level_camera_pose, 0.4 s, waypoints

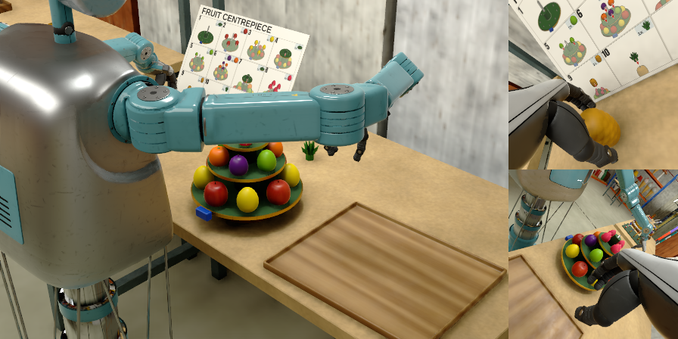R 178 815 1453, -1 100 0, -85 0 52, 42, tips 15 18 124, 21 75 126, 4 75 125. L -281 985 2098, 0 100 0, -36 0 -93, 74, tips 15 -2 124, 21 -91 125, 5 -92 125. Base. Camera 1897, -1 51 86, 100 2 0
R544704613499600500415500552042t500500500i500500500m500500500 L430746775500600500464500407074t500500500i500500500m500500500 B500500500

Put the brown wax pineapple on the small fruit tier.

Rt500499500 L430746775500600500464500407056t500491500i500511500m500509500
